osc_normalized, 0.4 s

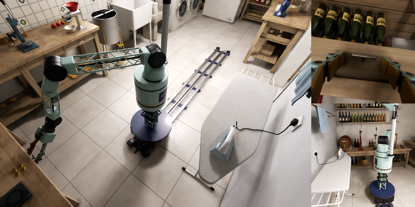R -413 -993 619, -1 -81 -58, 100 -2 0, 100. Base. Camera 633 -851 1864, -36 53 -76, 81 58 2

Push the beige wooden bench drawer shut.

[-0.001, -0.129, 0.003, 0.000, 0.000, 0.000, -0.14, 0.000, 0.000, 0.000]
